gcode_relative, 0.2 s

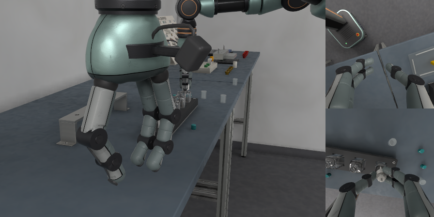R 354 -414 931, 0 0 -100, -4 -100 0, 12, tips 0 -14 145, 12 14 146, -12 16 146. L 421 333 1013, 0 0 -100, 60 80 0, 26, tips 0 22 146, 12 -21 146, -12 -21 147. Base. Camera 374 656 1164, 5 -96 -28, -100 -5 0

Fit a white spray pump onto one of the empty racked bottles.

T1 G91 G1 X1.2 Y-0.7 Z-0.1 A0.0 B0.0 C-25.1 S0.0
T2 G91 G1 X0.0 Y0.0 Z0.0 A0.0 B0.0 C0.0 S26.1
